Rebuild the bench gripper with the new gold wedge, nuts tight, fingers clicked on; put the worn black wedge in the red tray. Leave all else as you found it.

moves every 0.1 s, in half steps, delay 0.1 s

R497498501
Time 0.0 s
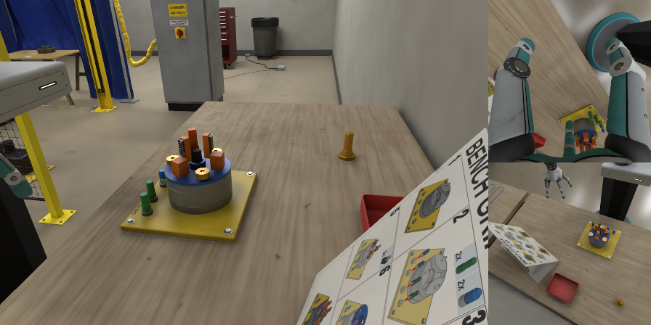C527 R416549313500600500519500598158t500410647i585472647m553573647r447573647l415472647e371426381

B502503500
B508511500
B516522499
B524533499
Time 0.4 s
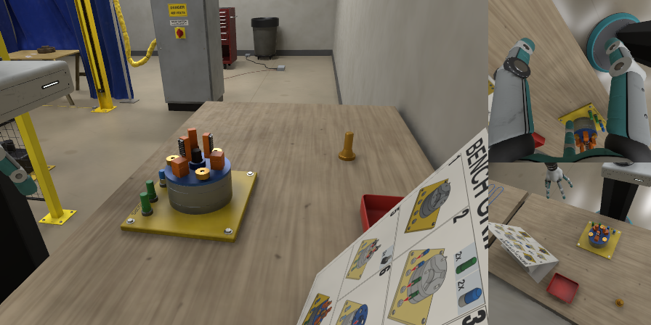C527 R418549315500600500519500598158t500410647i585472647m553573647r447573647l415472647e372426383

B530541499
B533545499
R503500499 B534547499
B534548499
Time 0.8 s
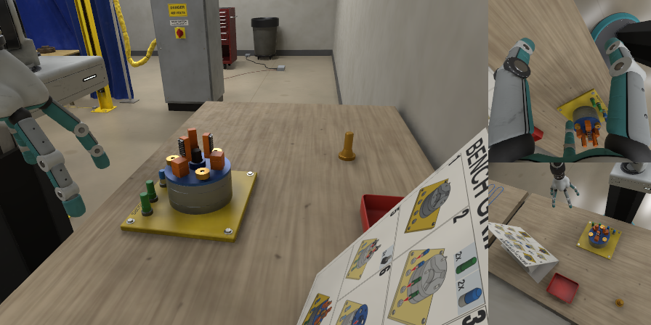C527 R435549331500600500520500598158t500410647i585472647m553573647r447573647l415472647e388426398

B533545499
B529539500
B523531500
B516522499
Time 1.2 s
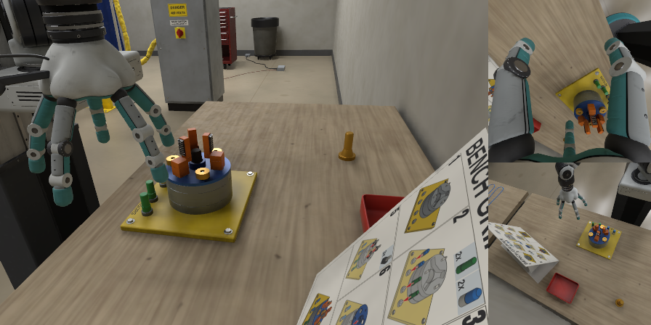C527 R454549348500600500520500598158t500410647i585472647m553573647r447573647l415472647e409426416

B508511499
hold
hold
hold
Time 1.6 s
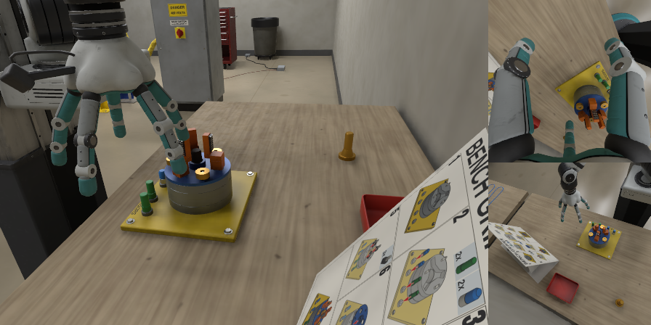C527 R456549350500600500520500598158t500410647i585472647m553573647r447573647l415472647e411426419

hold
hold
hold
hold
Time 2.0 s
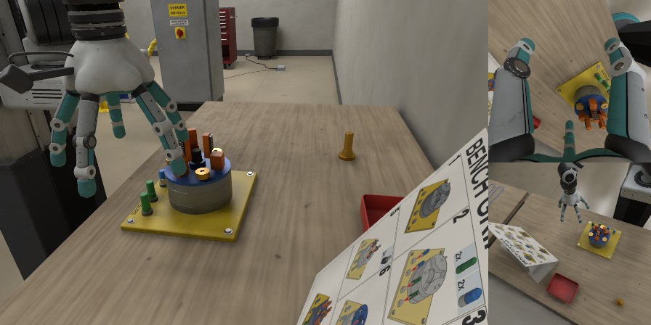C527 R456549350500600500520500598158t500410647i585472647m553573647r447573647l415472647e411426419

hold
Ri502499499l498499499
Ri510497495l490497495
Ri519494489l481494489
Ri518494489l482494489
Ri516495489l484495489
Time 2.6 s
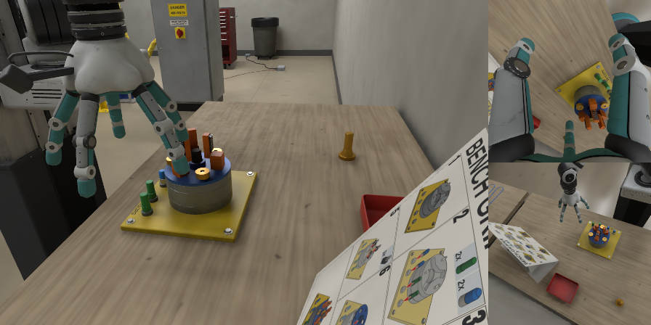C527 R456549350500600500520500598158t500410647i598468640m553573647r447573647l402468640e411426419

Ri512496491l488496491
hold
hold
R499496502
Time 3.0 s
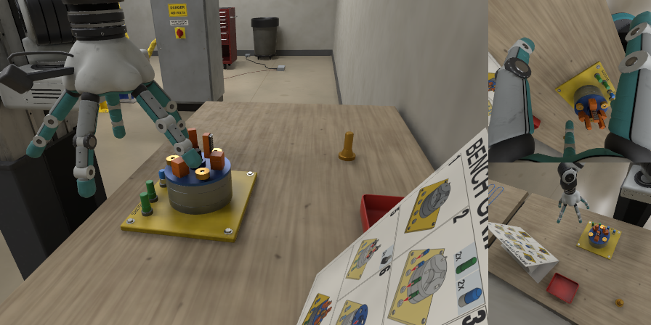C527 R456549350500600500520500598158t500410647i613463629m553573647r447573647l387463629e411426419

R499482504500498500500t500504500m498497500r502497500
R501466509500494500500t500507500m496494500r504494500
R504464519500492500500t500510500m494492500r506492500
R505470527500492500500t500510500m494492500r506492500
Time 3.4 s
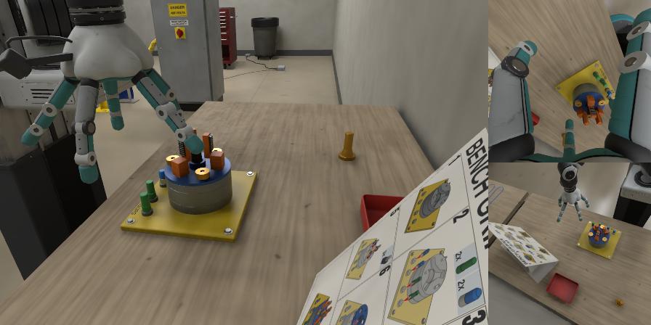C527 R457544351500600500517500599152t500416647i613463629m550568647r450568647l387463629e410425421

R507480533500494500500t500509500m494492500r506492500
R507488537500494500500t500507500m494492500r506492500
R509496540500494500500t500505500m494491500r506491500
R509498540500494500500t500505500m494491500r506491500
